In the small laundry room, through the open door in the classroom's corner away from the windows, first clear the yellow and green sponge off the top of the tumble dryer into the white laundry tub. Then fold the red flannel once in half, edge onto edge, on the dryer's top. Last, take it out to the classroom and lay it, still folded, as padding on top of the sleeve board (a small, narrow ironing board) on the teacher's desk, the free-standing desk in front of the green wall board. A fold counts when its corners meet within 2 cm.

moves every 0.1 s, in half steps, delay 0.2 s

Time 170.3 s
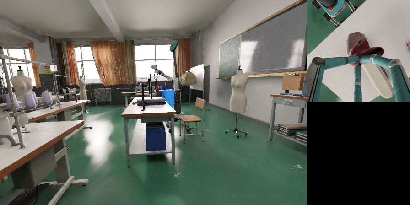C509 R520482976501600500407501462004t500493698i503504698m487505699e546437999

R488524517500502500500
R472538527500508502500
R456544531500516502500
R438540525500526502500
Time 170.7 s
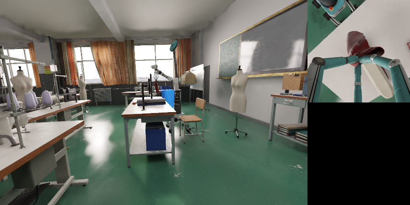C509 R519483978501600500407501462004t500493698i503504698m487505699e546438999

R426532515500534500500e490516499
R416526508500540500500
R415524506500544502500
R419526504500546504500
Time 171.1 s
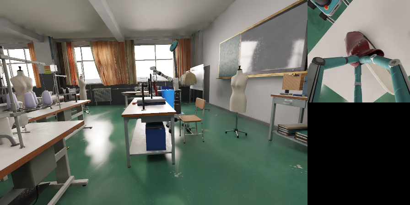C509 R509491983500600500403500475004t500493698i503504698m488505699e544442999

R423530505499546506500
R429536503499546506500
R435538502499546508500
R441540501499546510500
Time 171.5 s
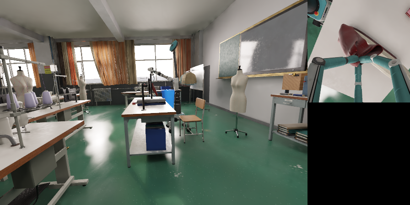C509 R494495984500600500400500501004t500493698i503504698m488506699e542444999

R443542501499546512500
R443542501499544512500
R441542501497544512500
R441542501497544510500
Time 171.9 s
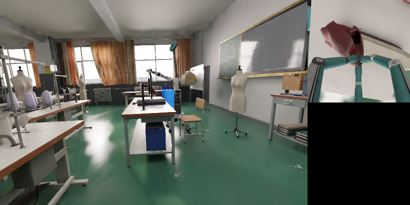C509 R483503984495600500404495528004t500493698i504503698m488506699e540448999

R441542501497546510500
R439544501497546512500e488518480
R437548500497544512500
R435552502494542513500
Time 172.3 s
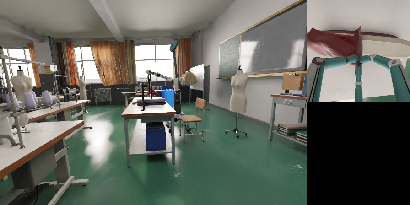C509 R472510985490599500415491552004t500493698i504503698m489506699e537451999

R433554502494540513500
R431554504494540515500
R433554502494540515500
R435554502494538513500
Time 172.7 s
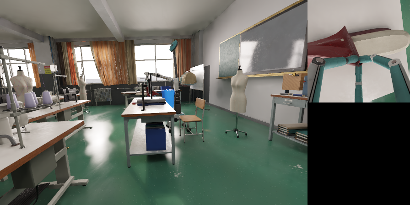C509 R460519986483599501432488573004t500493698i504503698m489506699e535455999

R439552501492534513500
R450540500495528511500
R464528500497522510500
R480514500
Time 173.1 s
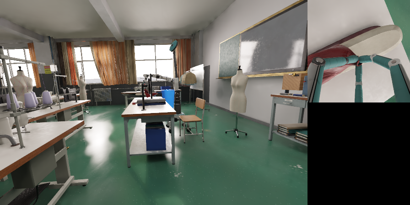C509 R448529987477597502451486586004t500493698i504503698m489506699e533461999

R492506499500506504500
hold
hold
hold
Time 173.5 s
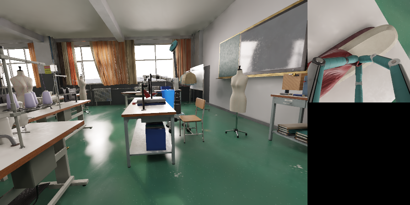C509 R443533987473596503461486591003t500493698i504503698m489507698e531464999

hold
R502498498498506500500
R504496499496514500500
R504496497494524497500
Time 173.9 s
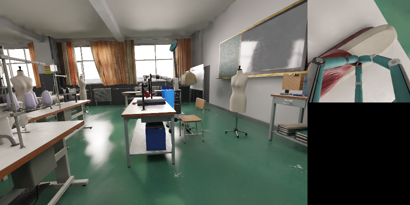C509 R443533987473596503461486591003t500493698i504503698m489507698e531463999

R504496497494534497500
R502496496493540495500
R502496496493544495500
R502496496490546497500
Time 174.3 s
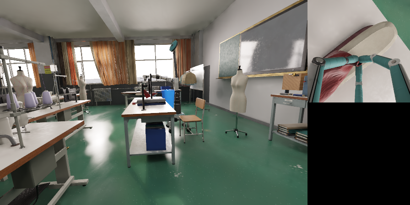C509 R443533987474597503472489595003t500493698i504503698m489507698e531464999

R504496499490548497500
R504494499490548497500
R504494499491546495500
R502496496491546495500
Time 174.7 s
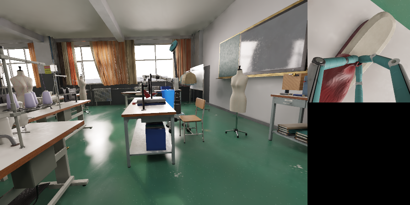C509 R443533987478597505498495600003t500493698i504502698m489507698e531465999

R502496498490546497500
R502496500492548497500
R504496499492548497500
R504496497491546495500
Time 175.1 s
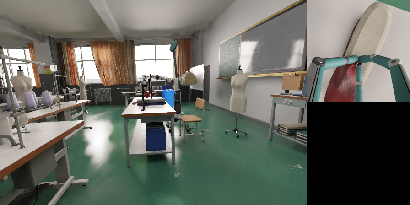C509 R443532987482598504526500597003t500493698i504502698m489507698e531466999

R504496499491546495500
R504496500490546497500
R504496499492546497500
R504496499492544497500
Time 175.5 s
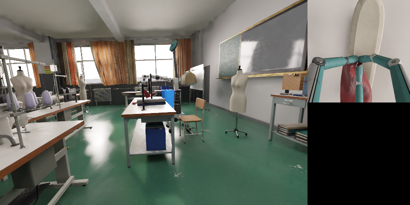C509 R443532987486599504551504586003t500493698i504502698m490507698e530467999

R504496499492542497500
R504496500492534497500
R504496500494524497500
R504498500498514498500
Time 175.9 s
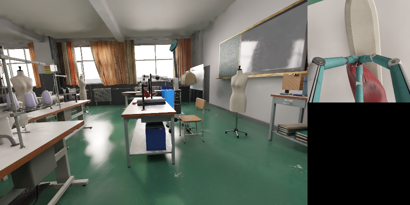C509 R444532987488599502572507569003t500493698i504502698m490507698e530469999

R504498499
R504498499500502500500
hold
hold
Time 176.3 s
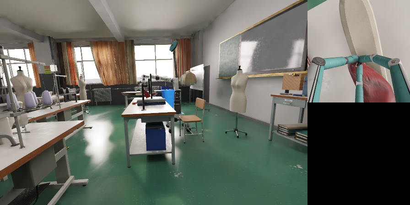C509 R444532987490600501580507560003t500493698i504502698m490507698e530469999

hold
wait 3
R506496499
hold
hold
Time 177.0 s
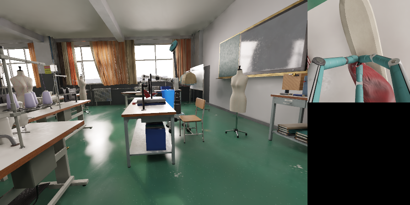C509 R444532987490599501579508560003t500493698i504502698m490507698e530469999

R504498499
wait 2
R504502515500506502500
R502504531500510504500
R502508547497514506500
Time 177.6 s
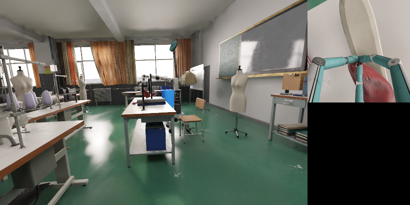C509 R444532987490599501579508560003t500493698i504502698m490507698e530469999

R502508553497516506500
R501510557497518506500
R499508556497518506500e503494555
R499510556498518504500
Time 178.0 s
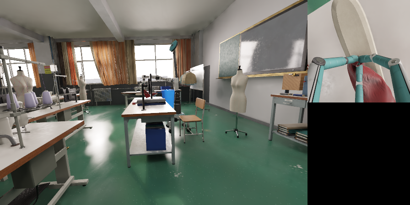C509 R444533993487599501583510554003t500493698i504502698m490507698e530468999

R499510556497518506500
R501512555497518506500
R499512556497518506500
R499510556497518506500
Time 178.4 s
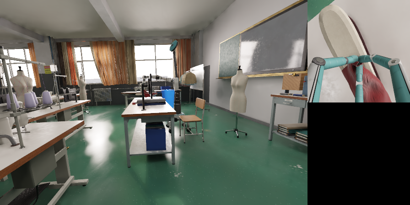C509 R443535999485599501588513545003t500493698i504502698m490507698e531466999

R499508554500516504500
R500508550500516504500
R501506542500514504500
R501504528
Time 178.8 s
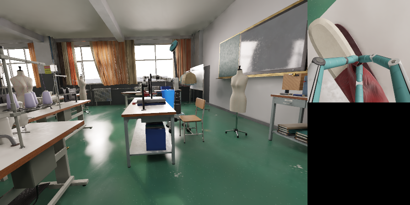C509 R442538999481598501592517535003t500493698i504502698m490507698e533466999

R502500514500504502500
hold
hold
hold
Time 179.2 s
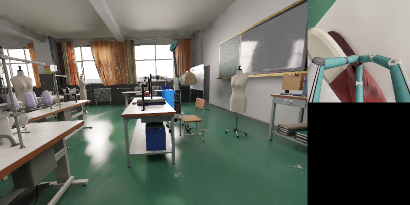C509 R442539999480598502594519530003t500493698i504502698m490507698e534466999

hold
R502496496
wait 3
R502496498
hold
hold
R505492489502490500500
R509486479504480499500
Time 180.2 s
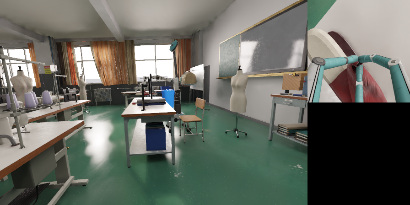C509 R442539999480598502594519529003t500493698i504502698m490507698e534466999

R514478467504468497500
R517474460507462495500
R517474458507458493500
R517474458507458495500
